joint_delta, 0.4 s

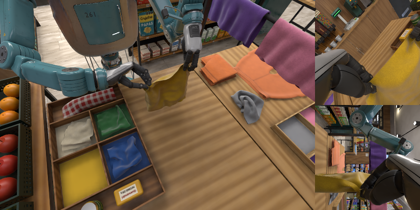R joints 66 20 -54 75 117 -52 -112, 576 45 992, 48 67 -57, -56 73 39, 0, tips 12 42 123, 17 52 124, 3 52 124. L joints 51 16 -10 110 27 -101 6, 579 205 1019, 15 -4 -99, -95 27 -16, 0, tips 14 -40 125, 21 -47 125, 4 -50 125. Torso joints 276. Base. Camera 884 -71 1379, -47 26 -85, 42 91 4

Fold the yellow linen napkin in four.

R514450538360569349369501t507522490i502485493m501492496 L497492489506480499517500t504471487i498516493m501509495 B500500500
